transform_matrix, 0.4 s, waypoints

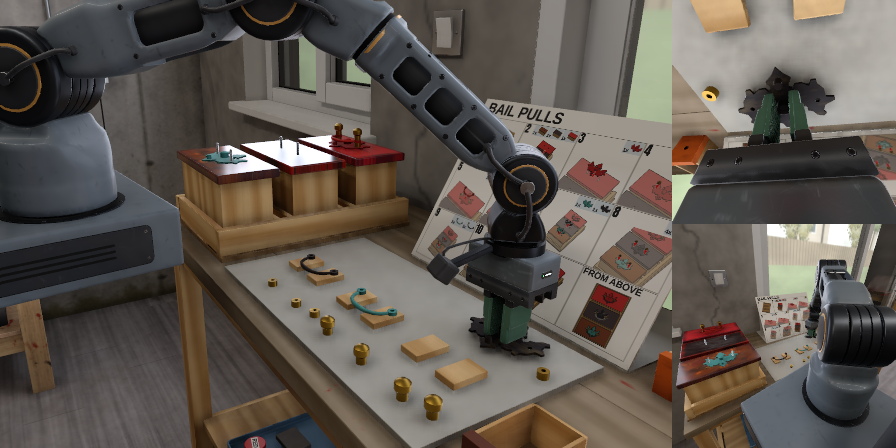R 464 -412 30, 0 0 -100, 4 100 0, 15. Base. Camera -81 -795 376, 56 76 -32, 80 -60 0
matrix: -0.999 0.039 0.000 0.464 0.039 0.999 0.001 -0.412 0.000 0.001 -1.000 0.030; gripper: 0.015
base: 0.000 0.000 0.000

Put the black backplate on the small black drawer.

matrix: -0.998 0.057 0.003 0.476 0.057 0.998 -0.003 -0.286 -0.004 -0.003 -1.000 0.117; gripper: 0.000
